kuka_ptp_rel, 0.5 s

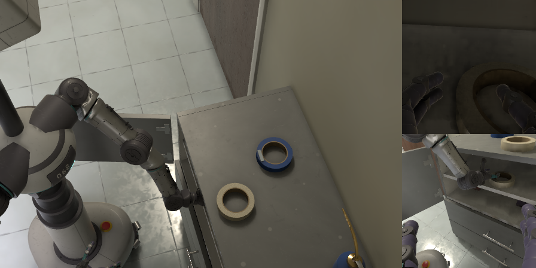R joints 114 54 22 111 38 -39 -61, 304 -119 850, 16 93 -32, 99 -17 2, 83, tips 0 -50 96, 8 49 97, -8 49 97. L joints 61 5 25 34 27 61 60, 483 266 684, 78 59 -23, 60 -80 0, 45, tips 0 29 96, 8 -27 97, -8 -27 97. Torso joints 255. Camera 775 -437 2358, -24 45 -86, 88 48 0

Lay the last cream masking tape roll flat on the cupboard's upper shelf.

L: PTP_REL {A1 17.12, A2 4.19, A3 1.65, A4 44.07, A5 0.78, A6 18.41, A7 7.11}
L: GRIP(52.5)
